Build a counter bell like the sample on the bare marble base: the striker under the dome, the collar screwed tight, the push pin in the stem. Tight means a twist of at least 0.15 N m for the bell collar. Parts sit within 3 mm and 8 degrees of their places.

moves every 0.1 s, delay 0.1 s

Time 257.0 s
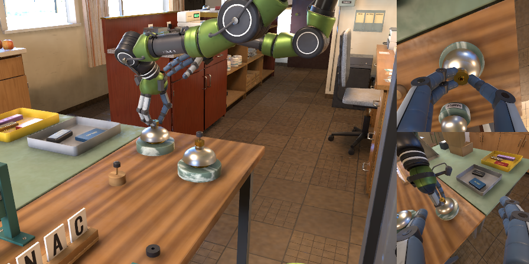C520 R483560567427554459455507589126t500425646i512574647m488574647e592534565 L468590529500600500574500567015t500516644i512482646m488486645e529512478

hold
L501499499500500500500
hold
hold
hold
Lm500507498
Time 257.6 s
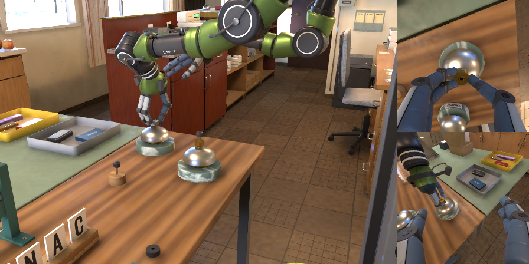C520 R483560567427554459455507589126t500425646i512574647m488574647e592534565 L468590529500600500573500568015t500516644i512482646m488486645e529512478

L500499499500503500500t500491497i500509497m500503499
L500500499500504500500t500501500i500500501m500500499
L499499499t500502500i500499500m500498500
L499497500500502500500t500502500i500498500m500497500
L500488499t500503499i500497499m500496500
L500477497500500501500t500501499i500498499m500498500
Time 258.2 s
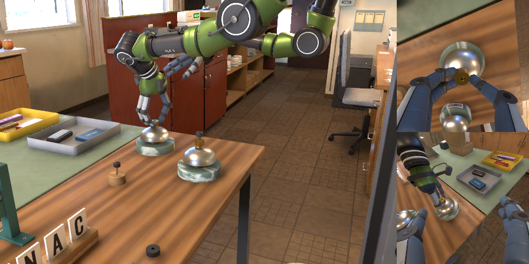C520 R483560567427554459455507589126t500425646i512574647m488574647e592534565 L468589529500600500575500566022t500520645i512480646m488483645e528511478

L497470487502498504500t500505500i500495500m500493501
L494470474505495508500t500504501i500497500m500494501
L491481459508491512500m500495501
L487492448509488514500t500501501m500499501
L484502440508486513500
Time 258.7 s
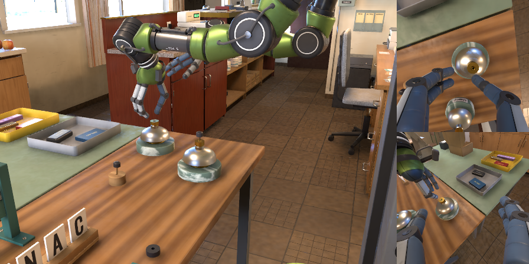C520 R483560567427554458455507589126t500425646i512574647m488574647e592534565 L464580519489599506570503571031t500525645i512476646m488477646e538521468

L482506436506484512500i500499500m500499500
L480508434504483507500t500496499i500502500m500502499
L480509434501483503500t500498500m500502500
L479509435499483496500t500496499m500503500
L479509436497483491500t500499500i500502500
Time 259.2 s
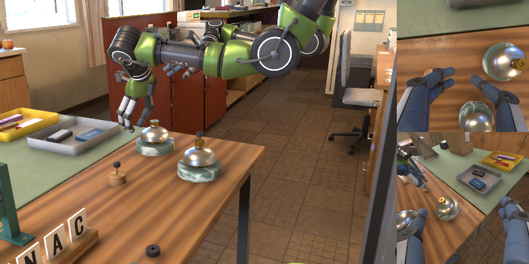C520 R483560567427554459455507589126t500425646i512574647m488574647e592534565 L456583494479598508552504585027t500522645i512478646m488478646e543526456

L479509441496484487500t500497499
L482510448496486485500t500501500
L487513461496488486500t500498500i500501500m500502500
L492514473497491489500t500501501m500500501
L496511485498494493500
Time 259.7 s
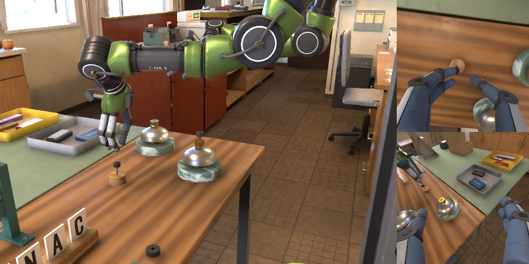C520 R483560567427555459455507589126t500425646i512574647m488574647e592534565 L449588475497600501536500593023t500520645i512479646m488480646e531519451

L499505493m500499500
Lt500501500
hold
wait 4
L501499501
hold
